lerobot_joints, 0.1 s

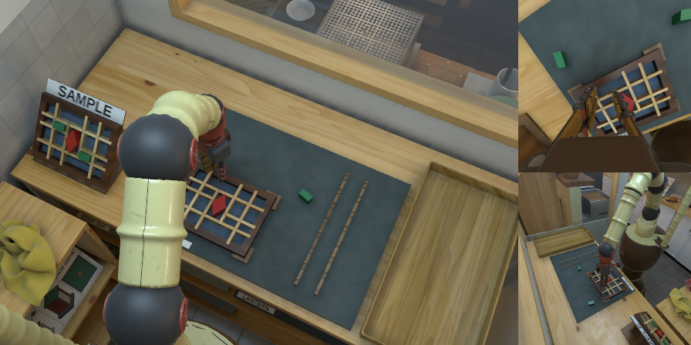R joints -32 22 32 90 1 35 46, 514 299 98, 0 0 -100, -26 -97 0, 32. Torso joints 255. Camera 77 -187 1352, 35 28 -89, 59 -81 -2
{"j1.pos": -31.5, "j2.pos": 22.3, "j3.pos": 31.8, "j4.pos": 90.4, "j5.pos": 0.5, "j6.pos": 35.3, "j7.pos": 46.0, "grip.pos": 24, "t1.pos": 255.2}

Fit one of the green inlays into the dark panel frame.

{"j1.pos": -32.2, "j2.pos": 29.6, "j3.pos": 28.3, "j4.pos": 81.3, "j5.pos": 0.4, "j6.pos": 40.7, "j7.pos": 42.2, "grip.pos": 24, "t1.pos": 255.1}
